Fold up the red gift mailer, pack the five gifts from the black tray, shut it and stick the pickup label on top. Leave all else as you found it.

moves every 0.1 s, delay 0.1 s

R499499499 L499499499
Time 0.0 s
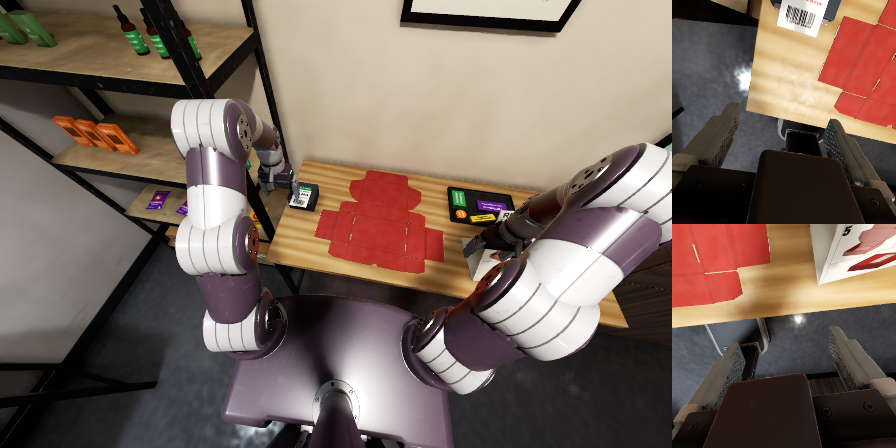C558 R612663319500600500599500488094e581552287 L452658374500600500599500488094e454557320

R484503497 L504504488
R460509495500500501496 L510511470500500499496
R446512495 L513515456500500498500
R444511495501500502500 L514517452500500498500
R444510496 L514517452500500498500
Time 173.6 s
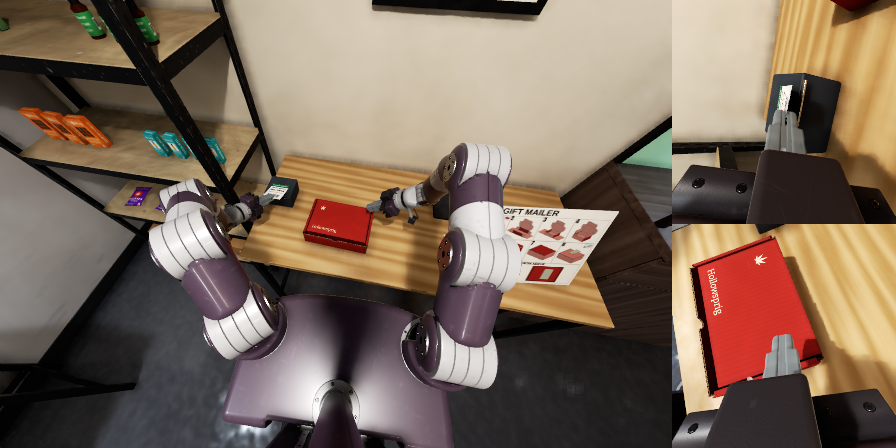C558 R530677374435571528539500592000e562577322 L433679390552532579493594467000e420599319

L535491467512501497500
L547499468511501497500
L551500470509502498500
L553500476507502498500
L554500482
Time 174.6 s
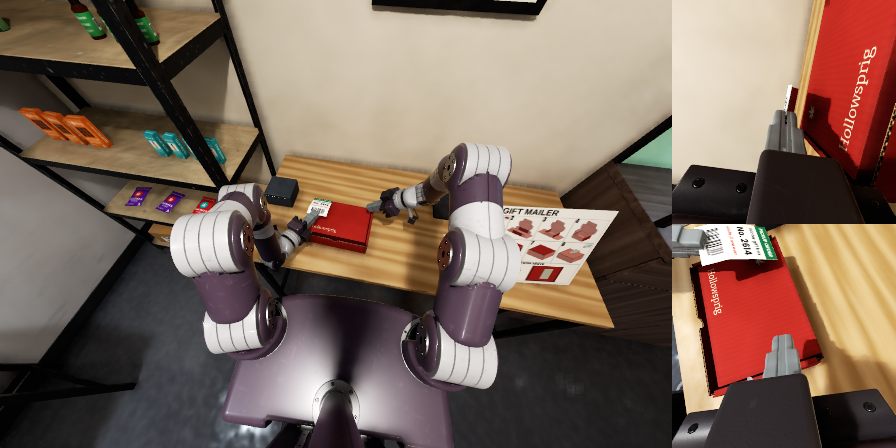C558 R530677374435571528539500592000e562577322 L487678368554512583497599488000e455603321

L553499488502501500500
L533499492
L511499496501500499500
L500499499
hold
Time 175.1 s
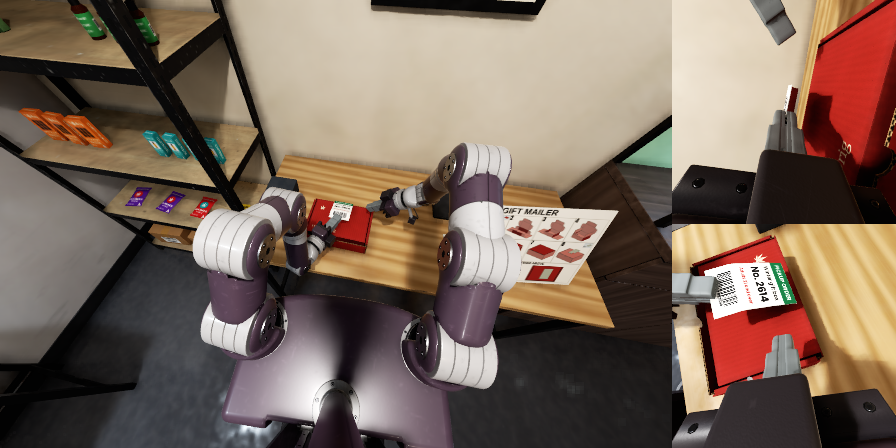C558 R530677374435570528539500592000e562577322 L501678365555510583498599490000e470604319

hold
hold
hold
L499499500
hold
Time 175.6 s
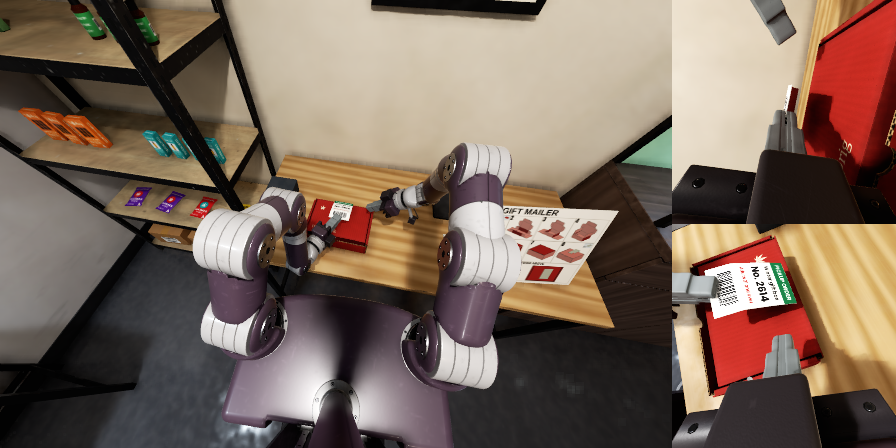C558 R530677374435570528539500592000e562577322 L501678365555510583498599490000e470604319

hold
hold
R484501505 L498508496502500500500
R467503512 L497516492504500499500
R457507515 L496518492505500499500
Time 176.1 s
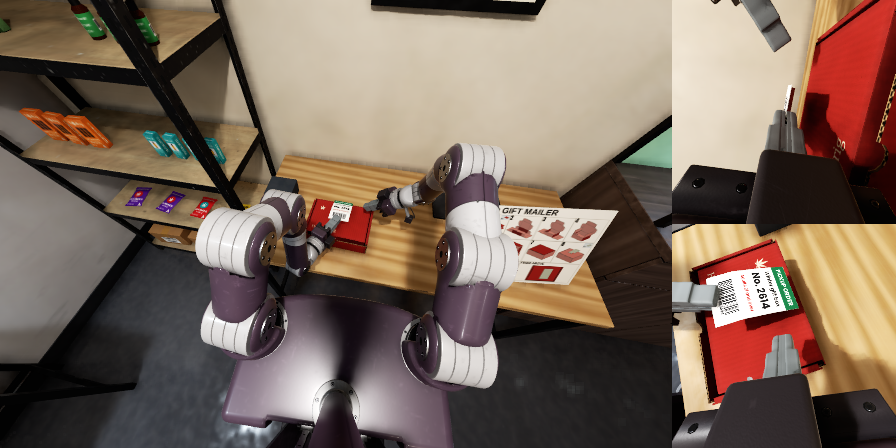C558 R523678377435570528539500592000e557579324 L501681364555507583498600493000e469609319

R455510514 L496517493505500499500
R456512511 L497513494504500499500
R461513508 L498509495504500499500
R476516504 L500505496
R492518500
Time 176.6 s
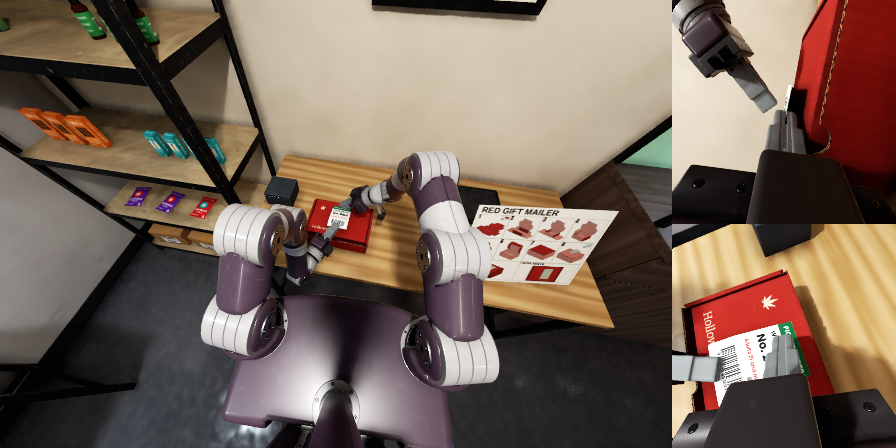C558 R503685383435571527539500592000e544587328 L500688362555500584500600500000e469620319

R500515499
R501511499
L500499499
R500503499
L499499498500500500500
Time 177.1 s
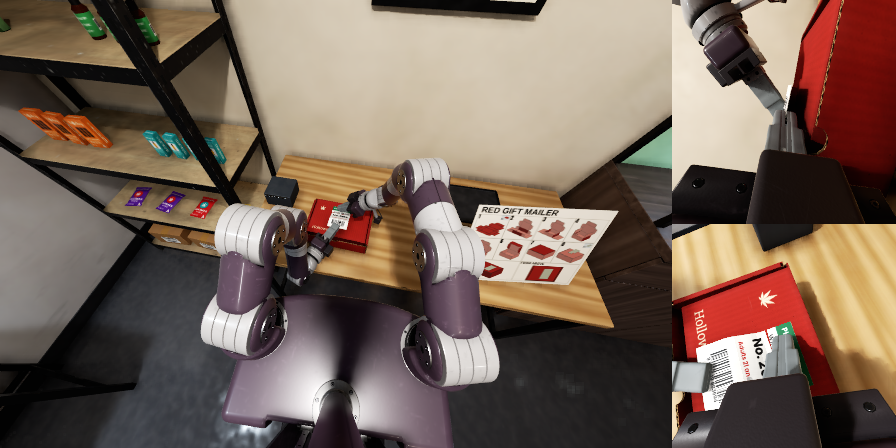C558 R502690383434570528539500592000e544591329 L500688362555500584500600500000e469620319

hold
L499499498500500500514
L499498498500500500512
L499498499500500500507
L499498499
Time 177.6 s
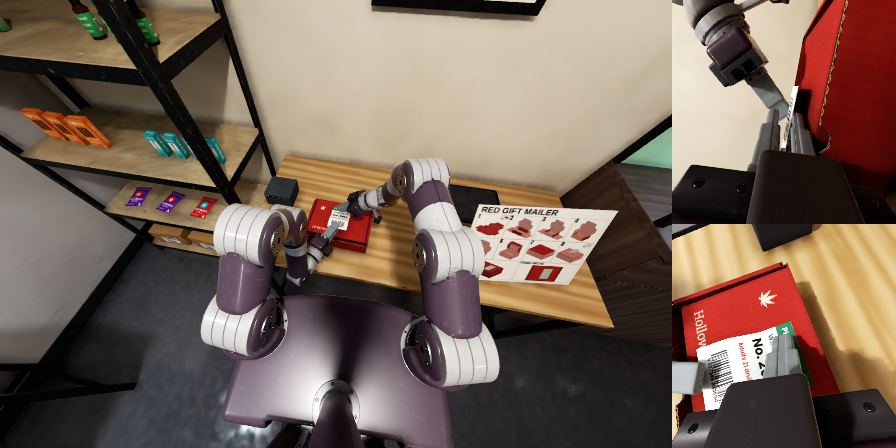C558 R502690383434570528539500592000e544591329 L500688362555501584500600500012e469619319

L497498500
L488499502
L476500506501501500500
L466499509501507500500
R500502498 L459497509499514500508
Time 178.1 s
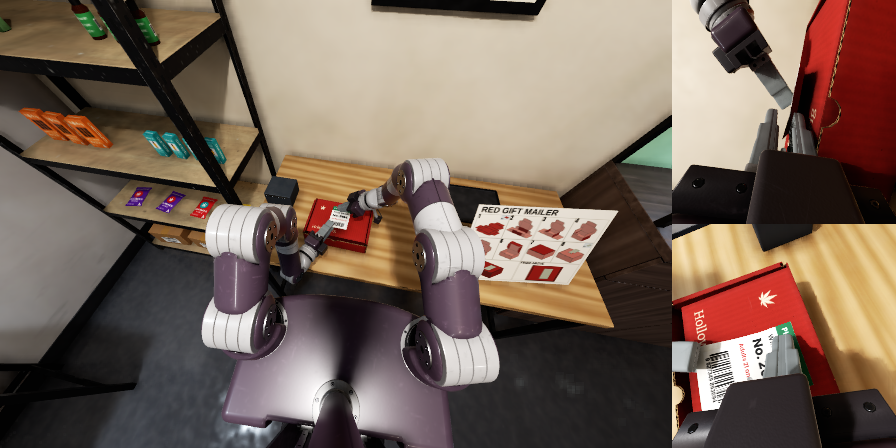C558 R502690383434570528539500592000e544591329 L491687365558500581500600500017e457619321

R499497494 L456486507493513503500
R498492488 L458475505487508506509
R496492479 L462469503485506507500
R496497472 L466470502485505507500
R497505479 L478482501491503505500
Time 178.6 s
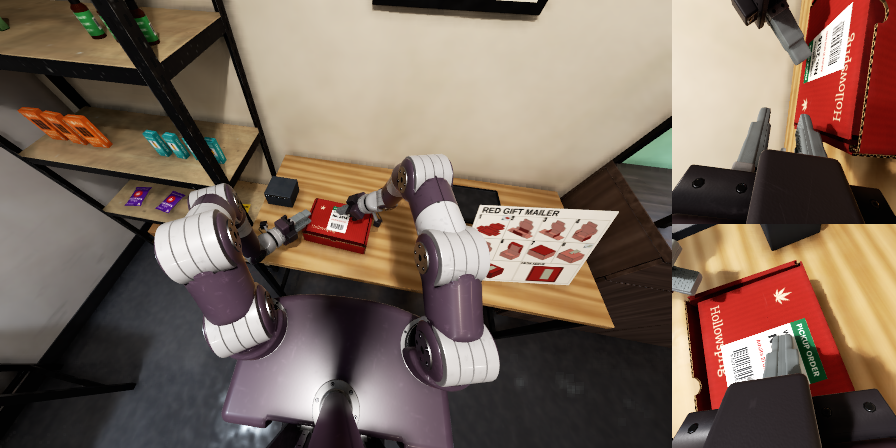C558 R501688375435570528539500592000e543586326 L470675367569521569490597479030e433595316

R498509490
R500507497
L501498500
R500496496 L500498499500500500500
R499491491
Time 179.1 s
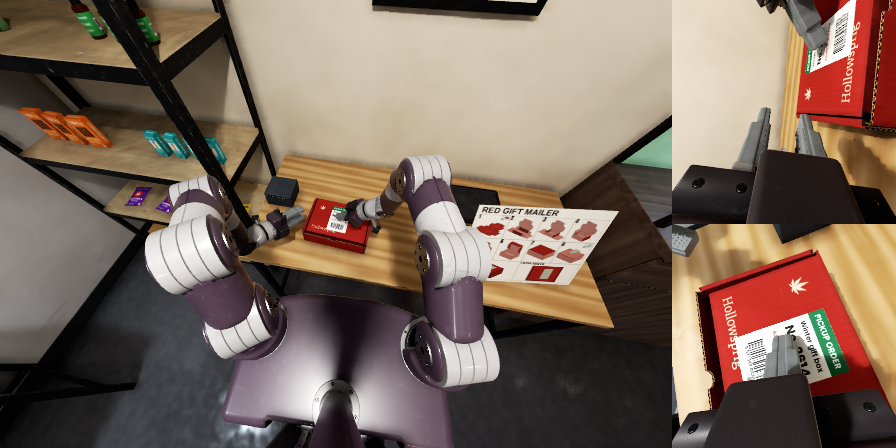C558 R500690372435570528539500592000e542587326 L468674367569524568489597477030e432592316

R496491483 L501499499
R494498476
R496506481
R498510491
R500508498
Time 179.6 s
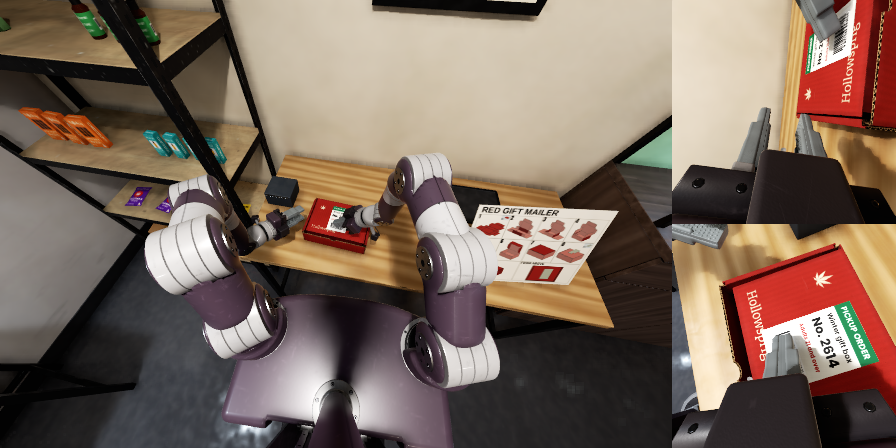C558 R498690364435571528539500592000e541584324 L468674367569524568489597477030e433592316

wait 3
L501499499
hold
hold
R507482497500501499514
R515463495500501499511
R529463494500502500500
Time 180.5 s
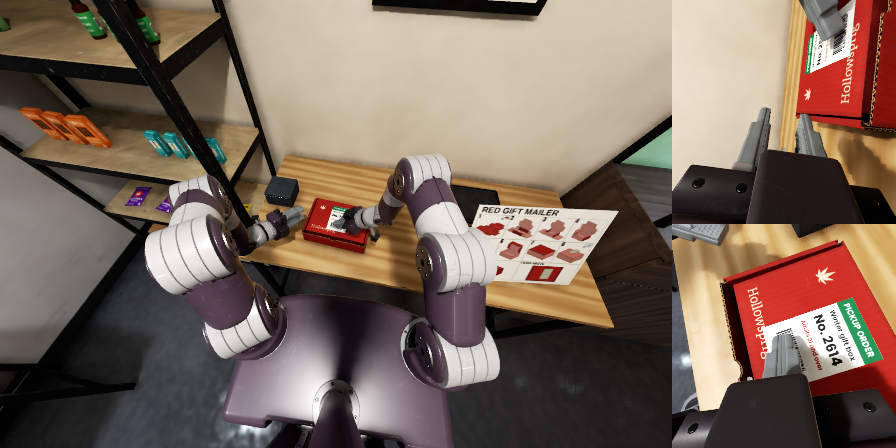C558 R500685363435570529540500592011e543578321 L468674367569524568489597477030e433592315

R541475491499503500510
R547480491499503500500
R548480492500503500511
R547479492500503500500
R544479492500503500500 L501499499
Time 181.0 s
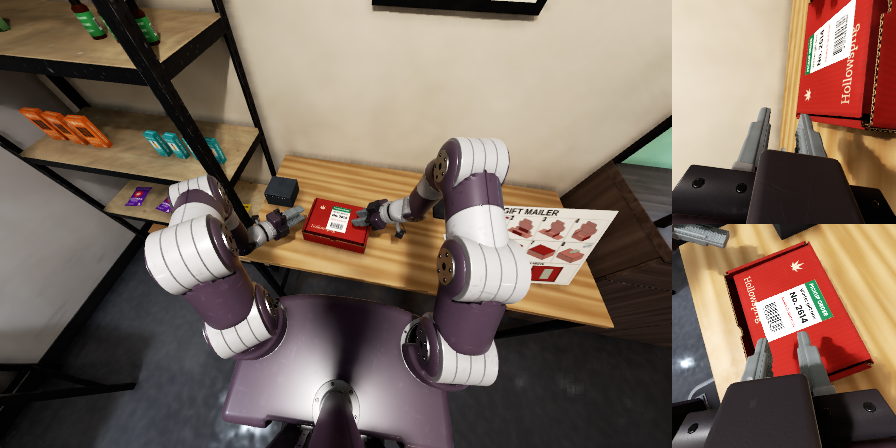C558 R522672360437570532545500589030e558567314 L468674367569524568489597477030e432592316

R528487494
R510495497
hold
hold
hold
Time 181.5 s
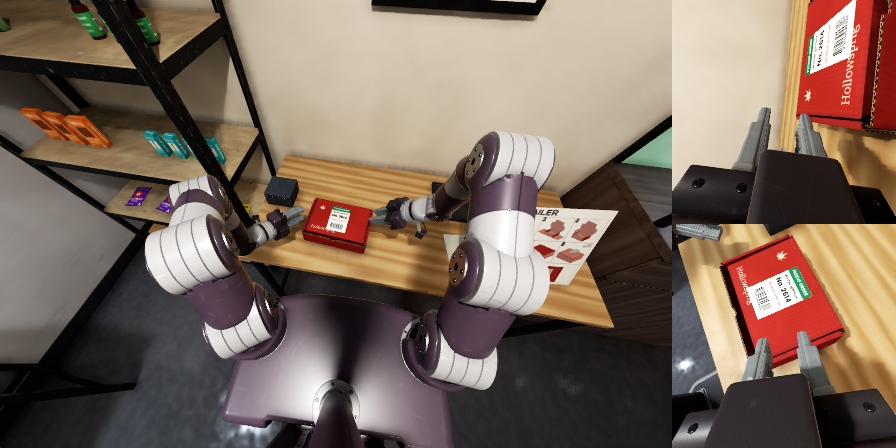C558 R532668358437570534547500588030e563564311 L468674367569524568489597477030e432592316

hold
hold
hold
hold
hold
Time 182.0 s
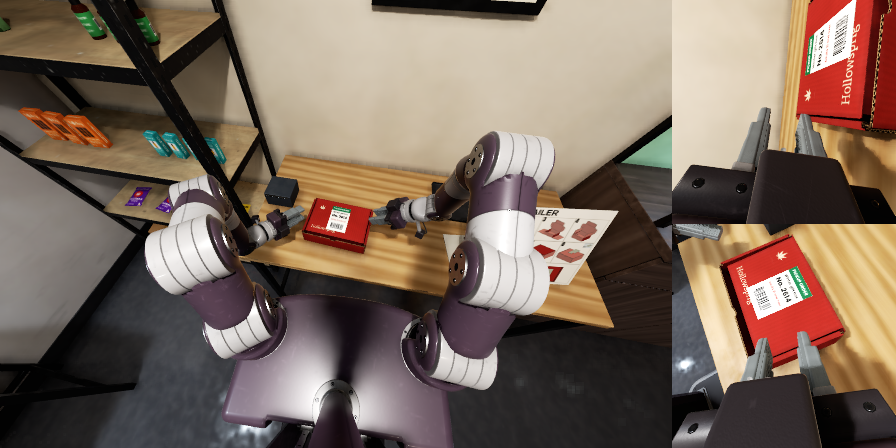C558 R532668358437570533547500588030e563564311 L468674367569524568489597477030e432592316

hold
hold
hold
hold
hold
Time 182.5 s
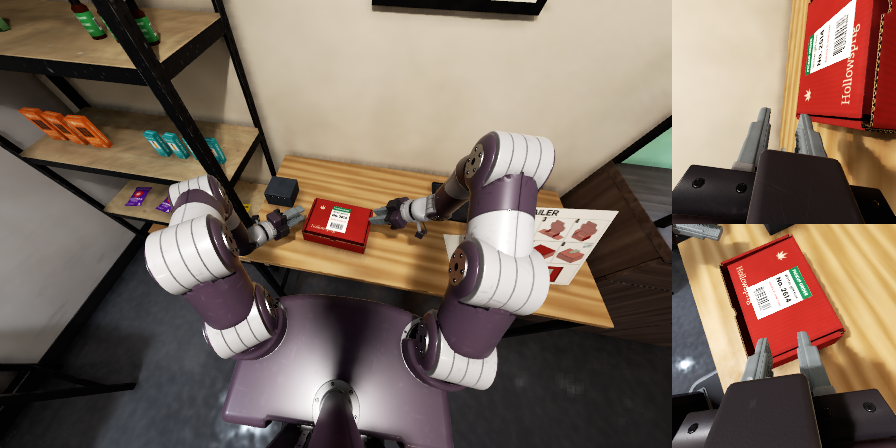C558 R532668358437570533547500588030e563564311 L468674367569524568489597477030e432592316

done
